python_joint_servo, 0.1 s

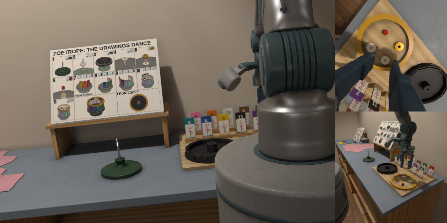R joints 7 38 107 1 36 -37, 552 -59 864, -3 2 -100, -49 87 3, 36. Torso joints 179. Base. Camera -696 223 1213, 97 4 -23, 1 -99 -11
arm.servo_j([0.119, 0.669, 1.866, 0.022, 0.633, -0.645])
arm.gripper.move(0.036)
torso.move(0.179)
base.move(0.000, 0.000, 0.000)

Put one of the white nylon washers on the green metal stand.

arm.servo_j([0.101, 0.724, 1.836, 0.033, 0.605, -0.698])
